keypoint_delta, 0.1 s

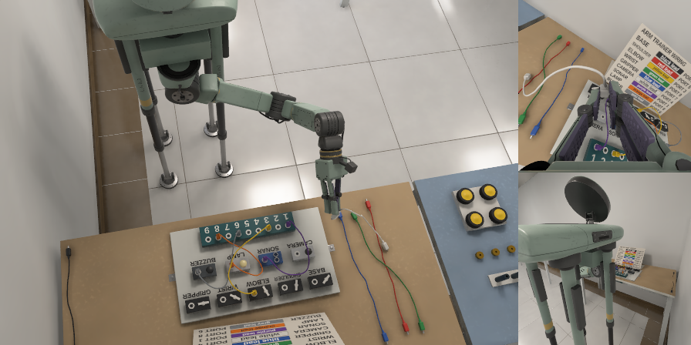R 291 1263 445, 12 56 -82, -79 -45 -43, 13. Base. Camera 1533, 5 92 40, 100 -6 0

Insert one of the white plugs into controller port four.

R449526512486501498503516511 B500500500
